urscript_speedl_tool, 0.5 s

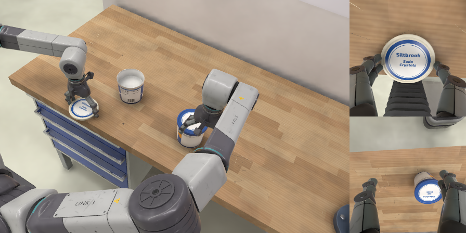R 162 765 524, 0 100 0, -86 0 50, 126, tips 0 -75 146, 12 74 146, -12 74 146. L -281 930 759, 0 100 0, 86 0 -50, 109, tips 0 65 146, 12 -61 147, -12 -61 147. Camera 948, 7 78 62, 100 -9 0

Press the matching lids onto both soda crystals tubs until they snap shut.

speedl(in_tool([0.000, 0.000, 0.000, 0.00, 0.00, 0.00]), a=5) # right
rq_move(0) # right
set_thumb([0.000, 0.000, 0.000]) # right
set_index([0.000, 0.000, 0.000]) # right
set_middle([0.000, 0.000, 0.000]) # right
speedl(in_tool([0.025, 0.017, -0.126, -0.03, 0.09, 0.31]), a=5) # left
rq_move(65) # left
set_thumb([0.000, 0.000, 0.000]) # left
set_index([0.000, 0.000, 0.000]) # left
set_middle([0.000, 0.000, 0.000]) # left
